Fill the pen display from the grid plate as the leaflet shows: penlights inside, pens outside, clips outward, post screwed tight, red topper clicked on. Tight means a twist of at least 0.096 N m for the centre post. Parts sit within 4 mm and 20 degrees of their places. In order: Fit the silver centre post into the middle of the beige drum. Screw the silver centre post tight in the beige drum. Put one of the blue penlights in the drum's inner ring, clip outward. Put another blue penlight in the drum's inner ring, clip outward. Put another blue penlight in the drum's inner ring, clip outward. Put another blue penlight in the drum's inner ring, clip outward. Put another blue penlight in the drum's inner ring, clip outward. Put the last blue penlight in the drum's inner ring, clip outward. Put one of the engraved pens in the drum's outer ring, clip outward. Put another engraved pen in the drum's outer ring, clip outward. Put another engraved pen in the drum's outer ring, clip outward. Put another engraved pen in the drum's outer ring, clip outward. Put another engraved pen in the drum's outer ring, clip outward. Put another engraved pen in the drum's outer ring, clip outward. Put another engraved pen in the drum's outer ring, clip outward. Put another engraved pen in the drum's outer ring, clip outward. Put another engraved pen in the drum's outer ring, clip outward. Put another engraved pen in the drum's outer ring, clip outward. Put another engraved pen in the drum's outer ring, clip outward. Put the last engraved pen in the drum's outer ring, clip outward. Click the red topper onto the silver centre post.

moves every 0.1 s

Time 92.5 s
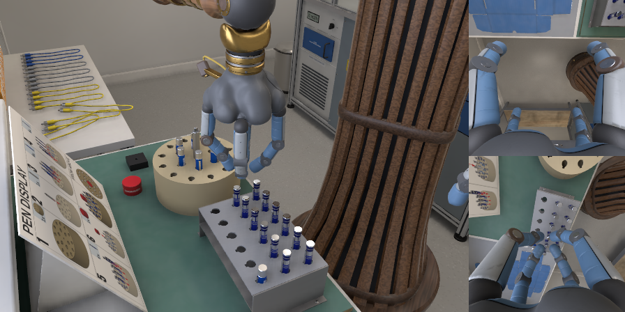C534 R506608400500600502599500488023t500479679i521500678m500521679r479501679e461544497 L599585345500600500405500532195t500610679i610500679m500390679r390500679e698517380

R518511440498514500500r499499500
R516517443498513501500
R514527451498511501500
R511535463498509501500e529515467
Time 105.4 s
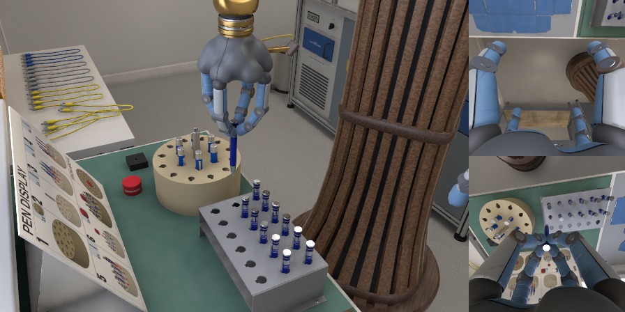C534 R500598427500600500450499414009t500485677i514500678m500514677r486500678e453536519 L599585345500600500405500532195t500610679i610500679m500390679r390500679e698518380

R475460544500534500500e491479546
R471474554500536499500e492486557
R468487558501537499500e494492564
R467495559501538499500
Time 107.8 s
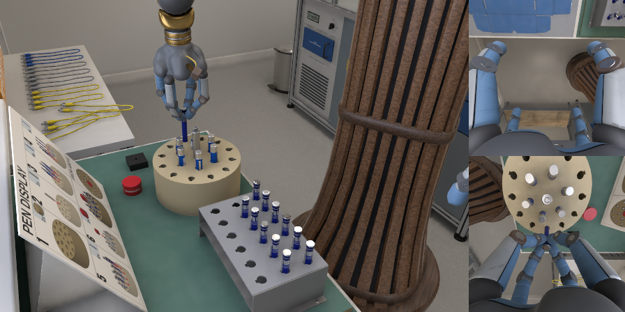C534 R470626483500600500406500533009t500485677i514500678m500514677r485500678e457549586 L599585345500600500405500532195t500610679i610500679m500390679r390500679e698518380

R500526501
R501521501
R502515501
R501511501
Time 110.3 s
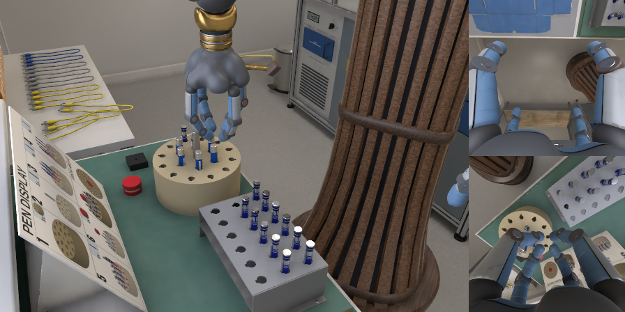C534 R495612437500600501424501435022t500479679i521500679m500521678r479500678e450541535 L599585345500600500405500532195t500610679i610500679m500390679r390500679e698518380

R533509442499461500500e513506432
R530520447499465500500e516510439
R525527456499471500500
R516531474499483500500
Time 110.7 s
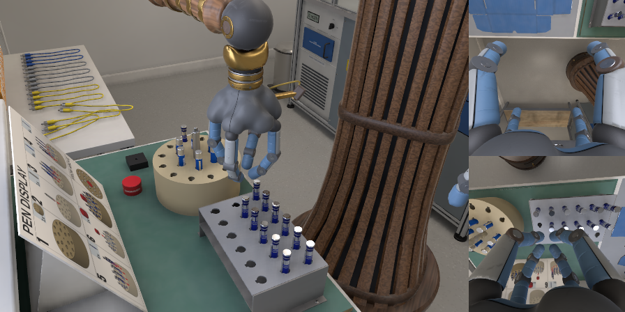C534 R507621415500600502464502407022t500479679i521500679m500521678r479500678e457544508 L599585345500600500405500532195t500610679i610500679m500390679r390500679e698518381

R507531490498493500500
R501527499
R498523502e501513501
R498520501e501509500
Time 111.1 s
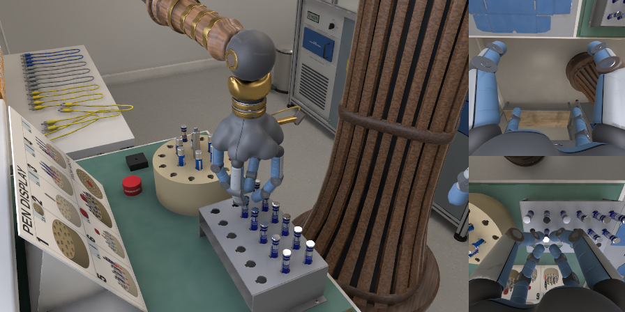C534 R508633413500600500467500406022t500479679i521500679m500521678r479500678e458551504 L599585345500600500405500532195t500610679i610500679m500390679r390500679e698518381

R500519501
R501514501
R500507502
R500502502
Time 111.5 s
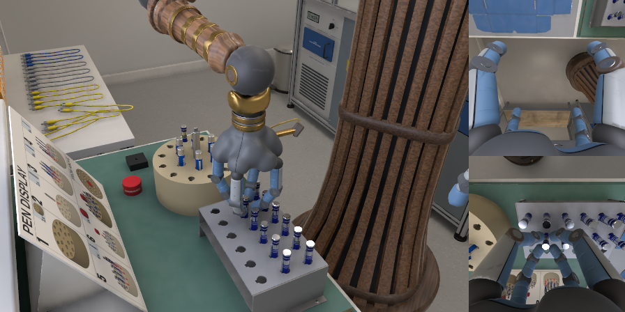C534 R508638413500600500467500406022t500479679i521500679m500521678r479500678e459555505 L599585345500600500405500532195t500610679i610500679m500390679r390500679e698518381

hold
R500500501
hold
hold
hold
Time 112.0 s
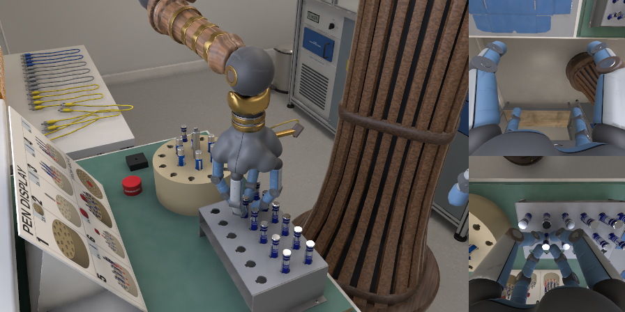C534 R508639413500600500467500406022t500479679i521500679m500521678r479500678e459555505 L599585345500600500405500532195t500610679i610500679m500390679r390500679e698518381

Rt500505500i495500500m500496500r504500500
hold
Rt500505500i495500500m500496500
Rt500504500i495500499m500495500r504500500
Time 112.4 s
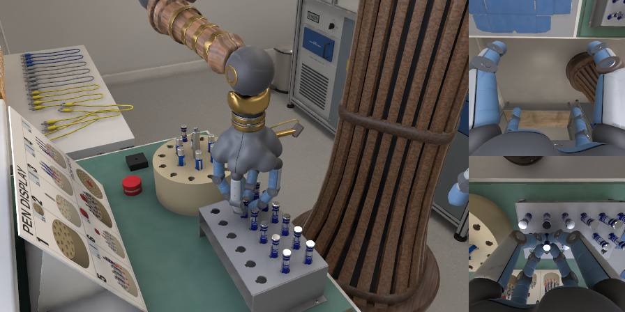C534 R508639413500600500467500406013t500484679i516500679m500517679r483500678e459555505 L599585345500600500405500532195t500610679i610500679m500390679r390500679e698518381

Rr504500500
Rt500502498i495500497m500496498r503500498
Rt500505496i492500495m500493495r507500495
Rt500507496i490500494m500491494r509500494
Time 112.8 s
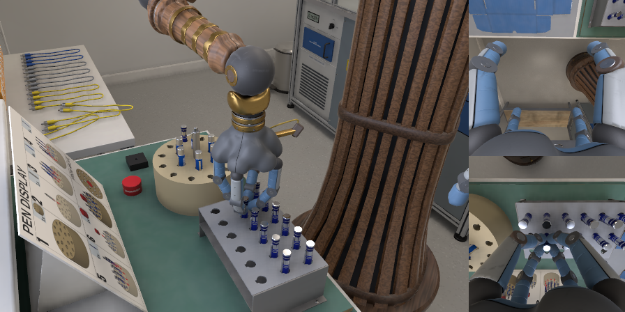C534 R508639413500600500467500406009t500486678i514500678m500515678r485500677e459555505 L599585345500600500405500532195t500610679i610500679m500390679r390500679e698518381

R500492501t500506497
R500480501r508500496
R500465502e499483498
R500450501i491500495m500491495e498472498
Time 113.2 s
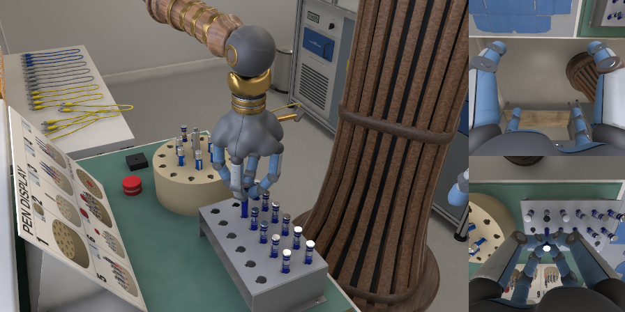C534 R507627413500600500467500406009t500486678i514500678m500515678r485500677e458551505 L599585345500600500405500532195t500610679i610500679m500390679r390500679e698518381

R500440502500501500500t500506497i490500495r509500495e498466499
R499434505500503500500m500490495e499466501 Le496503498
R491436514501508500500e496467511
R480444527501515499500e492471526
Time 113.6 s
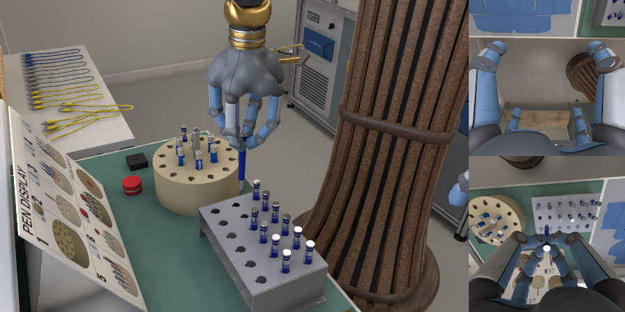C534 R505600417499600500458499409008t500486678i513500678m500514678r485500677e456535508 L599585345500600500405500532195t500610679i610500679m500390679r390500679e698518381

R470456540501521499500
R463470549500524500500
R459483554500524500500e489492559
R458491556501524499500e492495563
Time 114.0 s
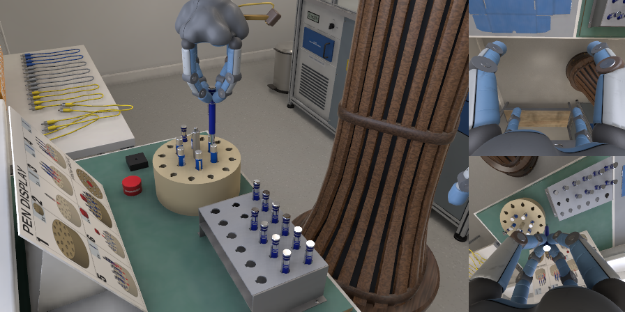C534 R489588439500600499429499429008t500486678i513500678m500514678r485500677e451528533 L599585345500600500405500532195t500610679i610500679m500390679r390500679e698518381

R458498556501525499500e496500564
R458505556501524500500e500503564
R460512555501524500500e504507560
R462520553501524500500e507512556
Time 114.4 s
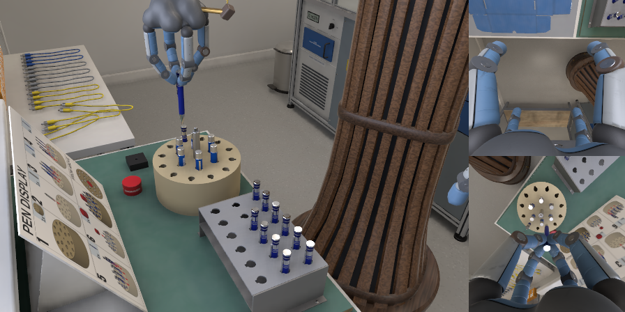C534 R470592463500600499408500461008t500486678i513500678m500514678r485500677e451529563 L599585345500600500405500532195t500610679i610500679m500390679r390500679e698518380

R468531544501521500500e507520545
R477540531501516500500e506523530
R488540518501510500500e503521515 Le497500499
R496531507501505501500
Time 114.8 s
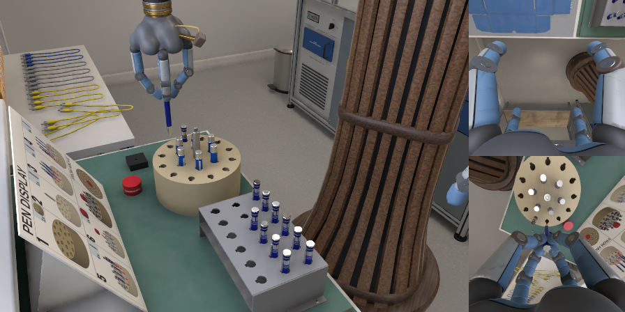C534 R461608475501600500402501481008t500486678i513500678m500514678r485500677e454539580 L599585345500600500405500532195t500610679i610500679m500390679r390500679e698519381

R500518502
R502509501
hold
hold
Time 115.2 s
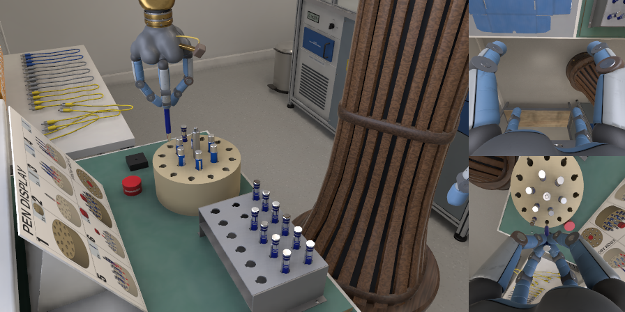C534 R461612476500600500402500482008t500486678i513500678m500514678r485500677e455541580 L599585345500600500405500532195t500610679i610500679m500390679r390500679e698518380

hold
R503503499
R505509498t500507496i490499494m501490494r509501495
R504513499
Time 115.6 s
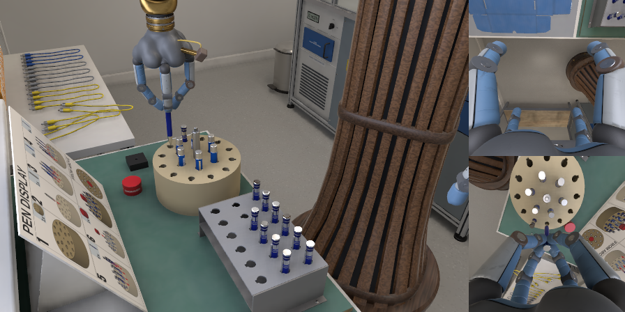C534 R462615475500600501402500482008t500486678i513500678m500514678r485500677e454543579 L599585345500600500405500532195t500610679i610500679m500390679r390500679e698518380

R502516500
R500522501499500500500e500511497
R500526502
R500526502
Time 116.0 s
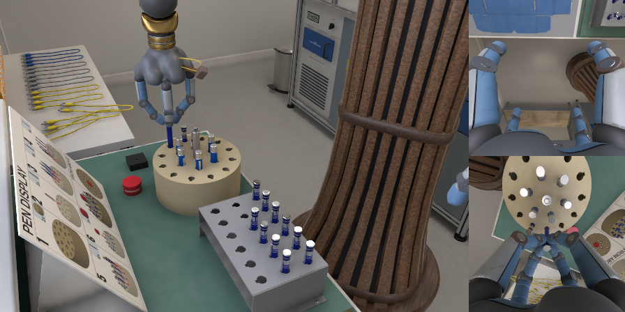C534 R462626475500600500402500482008t500486678i513500678m500514678r485500677e455548579 L599585345500600500405500532195t500610679i610500679m500390679r390500679e698518381

R500525501
R501522501
R501516501
R501511501
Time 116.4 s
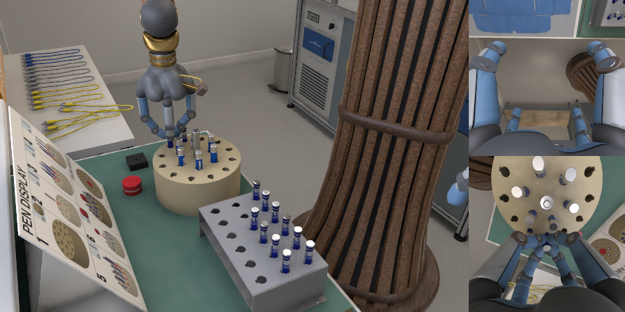C534 R462635475500600500402500482008t500486678i513500678m500514678r485500677e455554579 L599585345500600500405500532195t500610679i610500679m500390679r390500679e698518381

R501507500
R502504501
hold
hold
hold
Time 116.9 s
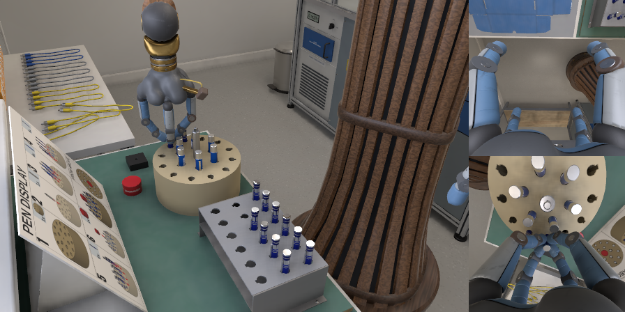C534 R462637475500600500402500482008t500486678i513500678m500514678r485500677e456556580 L599585345500600500405500532195t500610679i610500679m500390679r390500679e698518381

R501499500t500503498i495499498m500495497r504500498
R501500500t500499500i499500500m500499500r501500500
Ri501500500m500501500r499500500
R501498501t500499500i501500500m500502500r498500500
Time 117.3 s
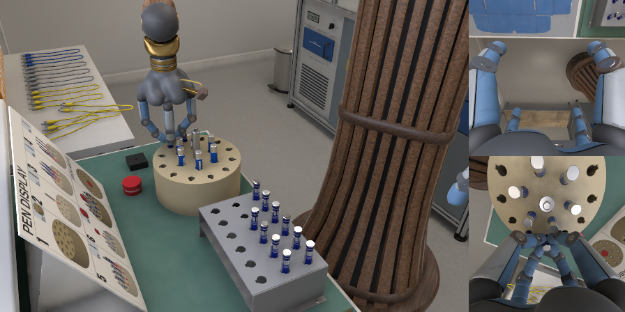C534 R462637475500600500402500482011t500485678i515499678m500516678r484500678e456556579 L599585345500600500405500532195t500610679i610500679m500390679r390500679e698518381

R501496501t500498499i502500499m500502499r498500499
R501494500t500497500i503500500m500503500r497500500
R501486500t500497500i503500500m500503500r497500500e498490497
R502475500e497482495
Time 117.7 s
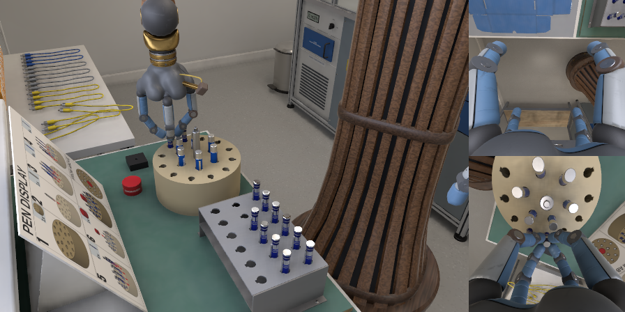C534 R462632475500600500402500482017t500482678i518499678m500519678r481500678e455554579 L599585345500600500405500532195t500610679i610500679m500390679r390500679e698518380

R505462495500501500500t500498500i503500500m500502500
R511456486500503500500t500498501m500502501r499500501
R522461471500506500500t500498501i503500501r499500501
R533471457501509500500r499500501e488485445
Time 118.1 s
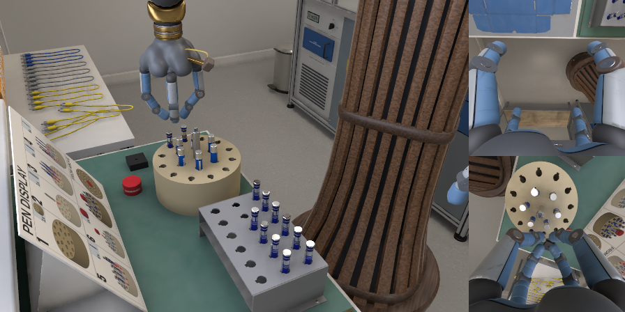C534 R469615466500600499401500489021t500479679i520499678m500521679r479500678e453545572 L599585346500600500405500532195t500610679i610500679m500390679r390500679e698518380

R537482449501511500500t500499500e490489434
R539489447500511500500m500501500r499500500e494494433
R540495448500511499500e499500432
R540497449499511500500e503503434
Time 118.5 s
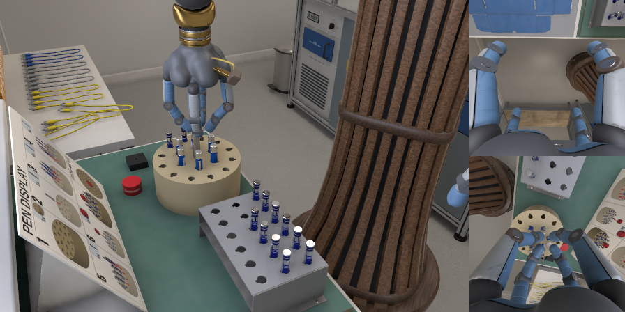C534 R485611442500600501400500506023t500479679i521499679m500521679r479500679e450542543 L599585345500600500405500532195t500610679i610500679m500390679r390500679e698518380

R539499449499511500500e507500435
R539502448499512500500
R538505448499512500500
R537510450499511500500e519509441
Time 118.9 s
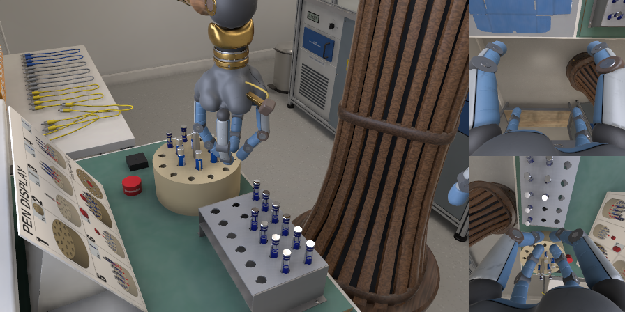C534 R502613418500600501403500524023t500479679i521499679m500522679r478500679e454543514 L599585345500600500405500532195t500610679i610500679m500390679r390500679e698518381

R533520456499509500500e520512449
R527528464498507500500e519517459
R516531479498504500500e513519475
R507529492
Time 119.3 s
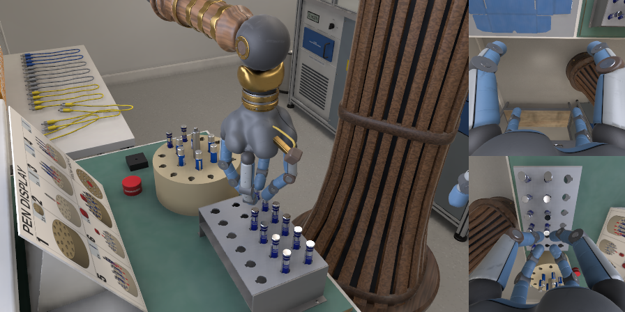C534 R512625404500600501406500533023t500479679i521499679m500522679r478500679e462548496 L599585345500600500405500532195t500610679i610500679m500390679r390500679e698518381

R501526500
R499522502
R499520502
R500517501
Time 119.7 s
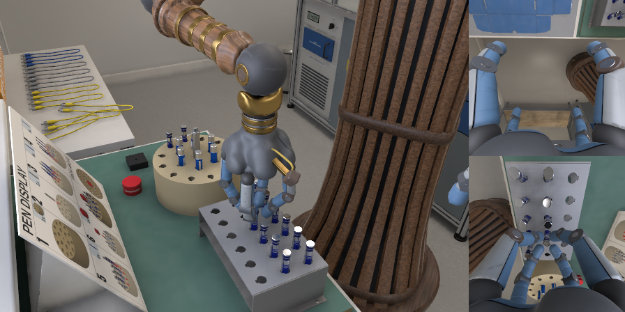C534 R512635404500600500406500533023t500479679i521499679m500522679r478500679e463555496 L599585345500600500405500532195t500610679i610500679m500390679r390500679e698518381

R500513501e502505498
R500508501e502501497
R500503501e502501497
R500500502e501503499
